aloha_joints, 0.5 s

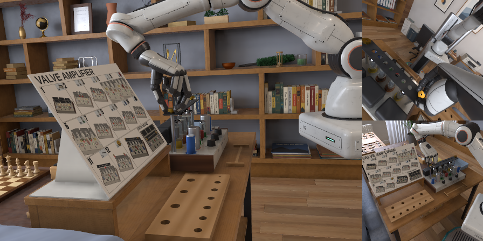R joints 11 48 58 -58 144 121, 609 -133 992, 0 -1 -100, -99 16 0, 15, tips 22 47 176, 34 83 178, 8 84 177, -14 61 80, -31 60 72. Torso joints 533. Base. Camera 700 1028 1178, -10 -98 -20, -99 12 -6
[0.191, 0.840, 1.011, -1.018, 2.514, 2.120, 0.11, 0.022, 0.047, 0.176, 0.034, 0.083, 0.178, 0.008, 0.084, 0.177, -0.014, 0.061, 0.080, -0.031, 0.060, 0.072, 0.533, 0.000, 0.000, 0.000]

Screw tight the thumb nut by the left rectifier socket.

[0.192, 0.835, 1.018, -1.009, 2.506, 2.114, 0.15, 0.022, 0.044, 0.177, 0.035, 0.086, 0.178, 0.008, 0.087, 0.178, -0.015, 0.061, 0.079, -0.030, 0.059, 0.072, 0.533, 0.000, 0.000, 0.000]
